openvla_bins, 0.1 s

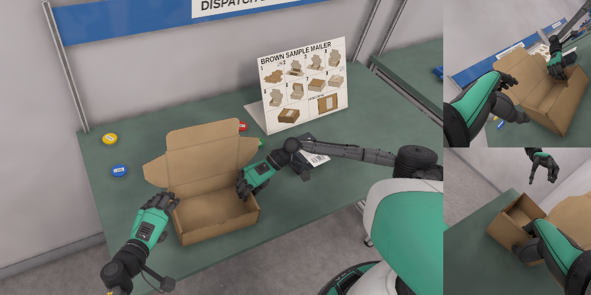R 87 160 1098, -26 71 65, -83 17 -53, 3, tips 16 42 122, 19 60 125, 4 59 125, -13 59 121, -28 58 110. L -137 185 889, 18 3 98, -29 96 3, 81, tips 15 -2 126, 21 -96 127, 4 -100 125, -13 -98 122, -27 -95 107. Base. Camera 1834, 7 -67 -74

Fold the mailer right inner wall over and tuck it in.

132 126 130 128 126 127 0 128 128 128 128 128 128 128 128 128 128 128 128 128 128 128 125 127 130 129 130 131 188 128 124 128 128 129 128 128 132 128 128 133 128 128 132 128 128 128 128
